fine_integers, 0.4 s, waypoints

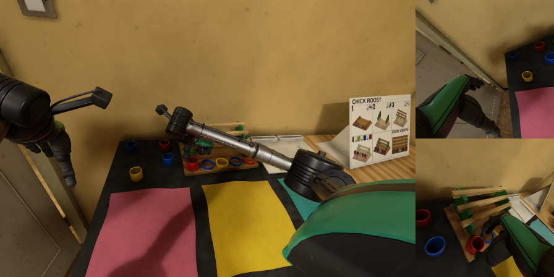R 545 -355 881, 17 2 -99, 16 -99 0, 48, tips 15 15 125, 23 78 125, 6 78 125, -10 40 66, -21 39 59. L 538 -14 1006, 0 0 -100, -100 0 0, 96, tips 15 12 123, 21 -106 124, 4 -106 125, -13 -107 122, -28 -104 102. Base. Head -38 28. Camera 134 -56 1301, 62 -54 -56, -61 -79 9
54486,-35525,88095,-31117,-2517,-2623,4817,1475,1504,12462,2341,7830,12504,642,7812,12493,-977,4045,6579,-2135,3856,5911,53837,-1372,100624,22209,-22214,-10,9600,1501,1198,12309,2110,-10566,12424,396,-10619,12530,-1255,-10691,12154,-2814,-10438,10222,0,0,0,-6621,4898

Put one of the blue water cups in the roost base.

58080,-29647,88562,-30711,-4800,-2196,5960,1475,904,12362,2341,8430,12504,642,8412,12493,-980,4053,6537,-2112,3858,5914,53838,-1383,100626,22209,-22215,-6,9600,1501,1198,12309,2111,-10566,12424,396,-10619,12530,-1255,-10691,12154,-2815,-10438,10222,3,15,0,-6618,4905
